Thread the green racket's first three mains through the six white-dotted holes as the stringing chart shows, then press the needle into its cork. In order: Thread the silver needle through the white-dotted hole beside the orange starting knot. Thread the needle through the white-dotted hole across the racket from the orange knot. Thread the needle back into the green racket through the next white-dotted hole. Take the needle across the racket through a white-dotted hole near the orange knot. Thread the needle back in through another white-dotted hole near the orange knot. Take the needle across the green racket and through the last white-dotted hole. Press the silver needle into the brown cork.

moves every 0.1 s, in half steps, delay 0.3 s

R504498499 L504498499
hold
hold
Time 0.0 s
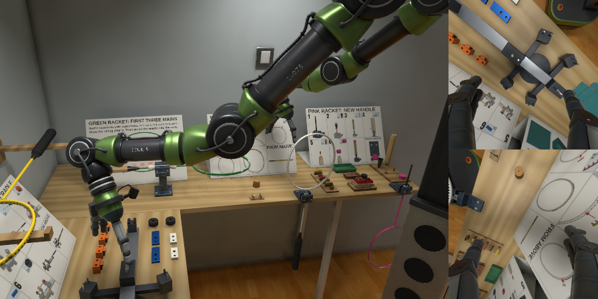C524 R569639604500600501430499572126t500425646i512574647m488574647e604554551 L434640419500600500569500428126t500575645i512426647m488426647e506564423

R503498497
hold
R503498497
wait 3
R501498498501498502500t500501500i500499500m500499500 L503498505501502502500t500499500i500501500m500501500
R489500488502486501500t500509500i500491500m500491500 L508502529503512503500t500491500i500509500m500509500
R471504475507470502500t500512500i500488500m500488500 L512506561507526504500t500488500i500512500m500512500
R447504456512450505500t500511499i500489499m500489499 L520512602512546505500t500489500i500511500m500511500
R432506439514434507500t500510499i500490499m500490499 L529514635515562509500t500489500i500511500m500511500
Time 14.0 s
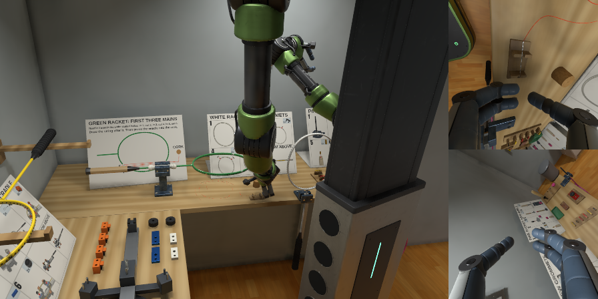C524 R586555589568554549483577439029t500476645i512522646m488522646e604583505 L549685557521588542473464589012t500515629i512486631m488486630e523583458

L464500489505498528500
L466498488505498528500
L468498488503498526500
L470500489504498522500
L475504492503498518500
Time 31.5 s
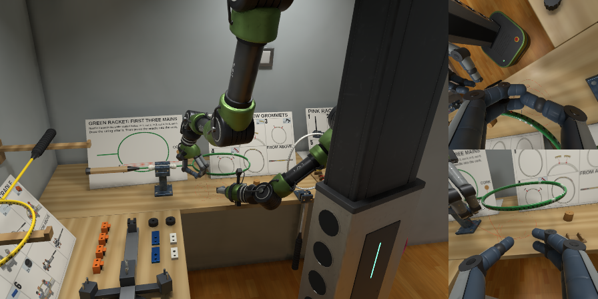C524 R509665531479540589598504521029t500476645i512522646m488522646e598582494 L479662543530594482417535544000t500504629i512496630m488495630e508580469

L503498503
L503498503
L505498505
L505498505
L501498498
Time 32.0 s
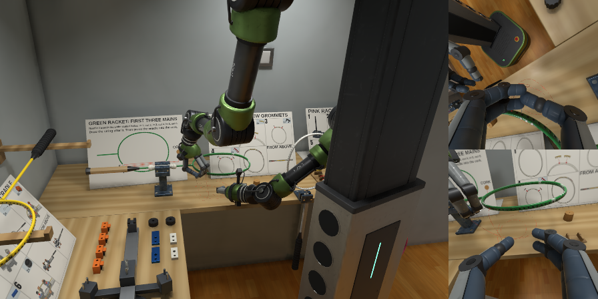C524 R509665531479540589598504521029t500476645i512522646m488522646e598582494 L479662544530594482417535544000t500504629i512496630m488495630e508580469

hold
hold
hold
hold
hold
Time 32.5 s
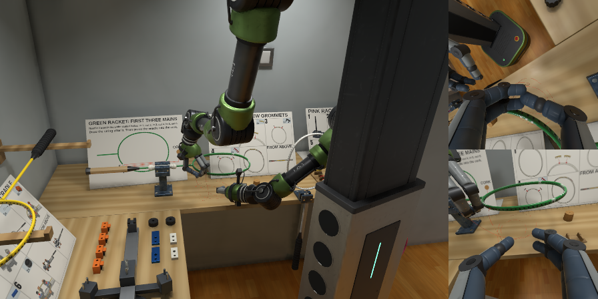C524 R509665531479540589598504521029t500476645i512522646m488522646e598582494 L479662544530594482417534544000t500504628i512496630m488495630e508579470

L501498496
L498498494
L494498493
L492496494
hold
L499498498
L502498501
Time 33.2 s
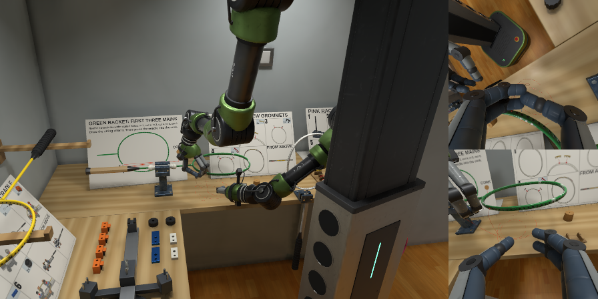C524 R509665531479540589598504521029t500476645i512522646m488522646e598582494 L479662543530594482417535544000t500504628i512496630m488495630e508580469

L505500503
hold
L505500503
hold
hold
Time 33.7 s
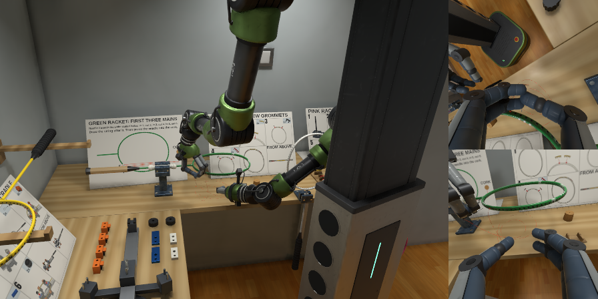C524 R509665531479540589598504521029t500476645i512522646m488522646e598582494 L478662543530594482417535544000t500504628i512496630m488495630e507580469

hold
L502498499
L502496501
hold
L502496501
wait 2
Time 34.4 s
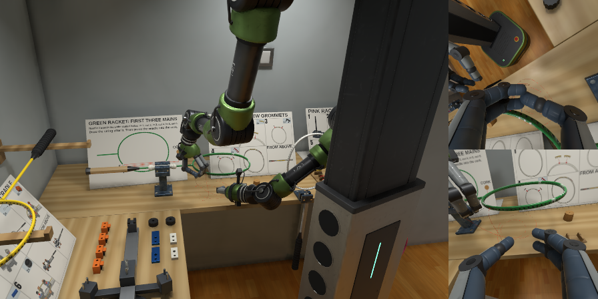C524 R509665531479540589598504521029t500476645i512522646m488522646e598582494 L479662544530594482417534544000t500504628i512496630m488495630e507579470

hold
L502498499500502500500
L504498499
hold
L506500500
hold
L504498501
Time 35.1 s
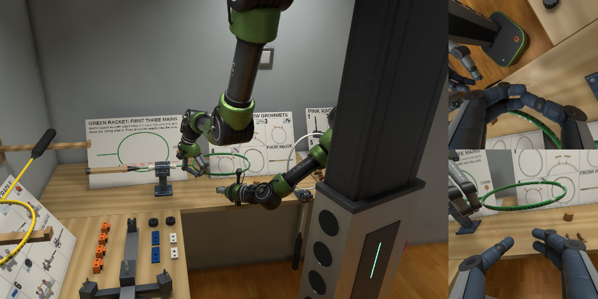C524 R509665531479540589598504521029t500476645i512522646m488522646e598582494 L479662544529594482418535545000t500504628i512496630m488495630e507579470

hold
L502498501
hold
hold
L502498499
L501498498
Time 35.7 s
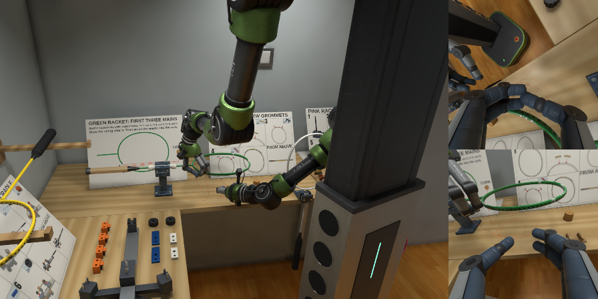C524 R509665531479540589598504521029t500476645i512522646m488522646e598582494 L479662544529594482418535545000t500504628i512496630m488495630e507579470

hold
hold
hold
hold
L501498498
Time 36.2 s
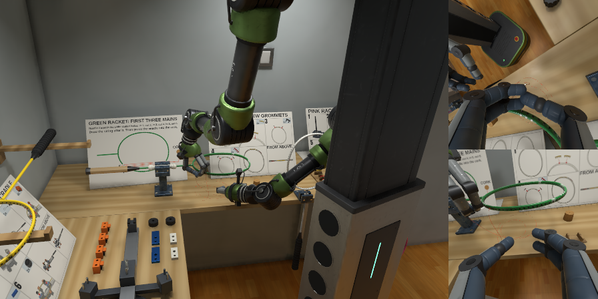C524 R509665531479540589598504521029t500476645i512522646m488522646e598582494 L479662545529594482418535545000t500504629i512496630m488495630e507579470

L498500494500498500500
L498500492
hold
L501500498
L502500501
L503500503
hold
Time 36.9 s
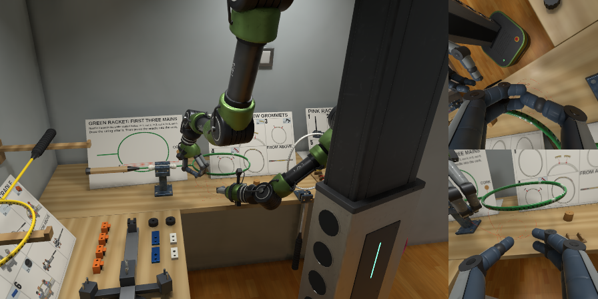C524 R509665531479540589598504521029t500476645i512522646m488522646e598582494 L479662544530594482417535544000t500504629i512496630m488495630e507580470

L502498501
L502498501
hold
hold
hold
L502498501
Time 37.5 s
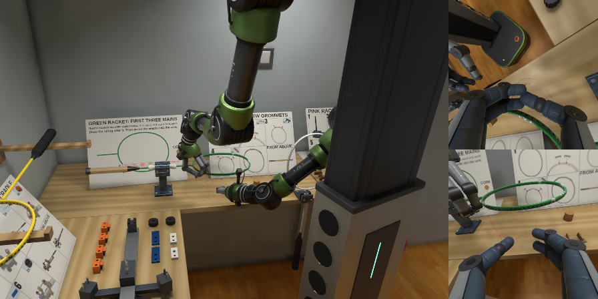C524 R509665531479540589598504521029t500476645i512522646m488522646e598582494 L479662544530594482417535544000t500504629i512496630m488495630e507579470

hold
L504498501
L504498499
hold
hold
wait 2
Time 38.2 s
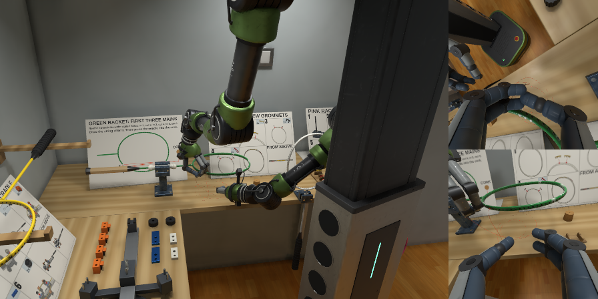C524 R509665531479540589598504521029t500476645i512522646m488522646e598582494 L479662545530594482417535544000t500504628i512496630m488495630e507579471

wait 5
L502498499
hold
hold
L502498501
hold
L505498503
L505498505
L505498505
L505498505
L505498505
L505498505
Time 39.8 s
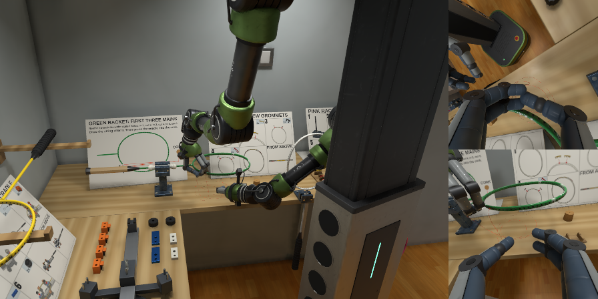C524 R509665531479540589598504521029t500476645i512522646m488522646e598582494 L480662545530594482417535544000t500504629i512496630m488495630e507579471

L505498505
L505498505
L506498507
hold
L505498505
